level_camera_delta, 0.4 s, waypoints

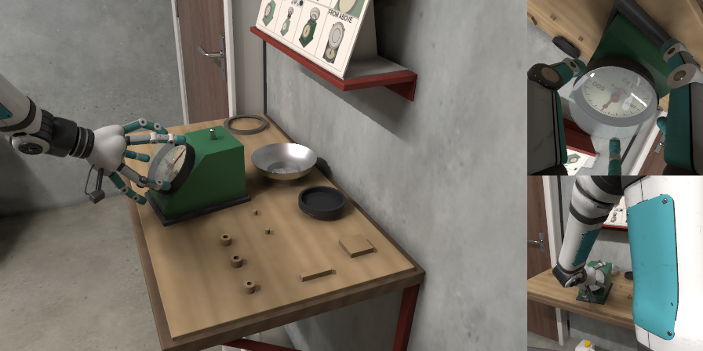R -233 476 892, 76 49 42, -33 -27 90, 122, tips 0 -70 147, 90 -29 145, 42 58 146, -39 53 147, -89 -28 145. Base. Camera 604, -1 50 87, 100 1 0

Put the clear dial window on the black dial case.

R505502502495501509499t500501500i500500500m500500500r501498500l500500500 B500500500
